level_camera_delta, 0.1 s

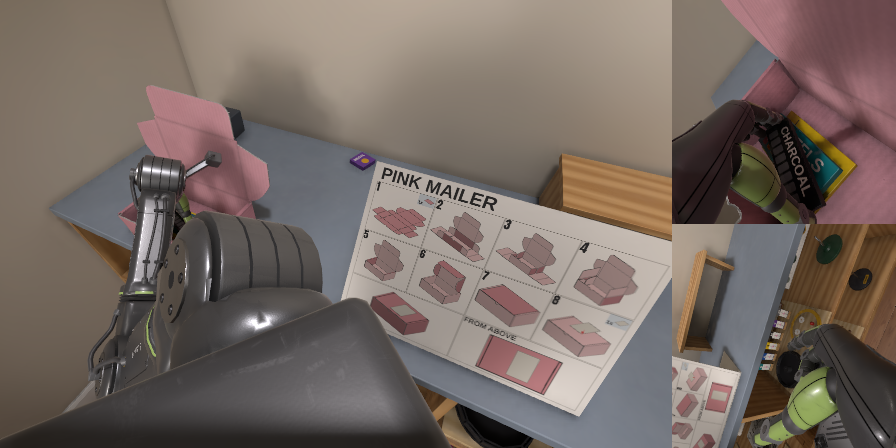R 400 448 -245, -30 12 95, 83 53 19, 72, tips 15 -12 123, 15 106 123, 6 44 75, -10 41 66, -21 39 59. L -355 533 496, 0 100 1, 72 0 -69, 96, tips 15 17 120, 21 -106 124, 4 -106 125, -12 -102 122, -28 -101 104. Base. Head 66 48. Camera 578, 0 74 67, 100 0 0

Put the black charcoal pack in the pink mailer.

R500500500500500500501t500500500i500500501m500500501r500500500l500500500 L500501500499500500498t500495501i500506502m500503500r500500500 B500500500
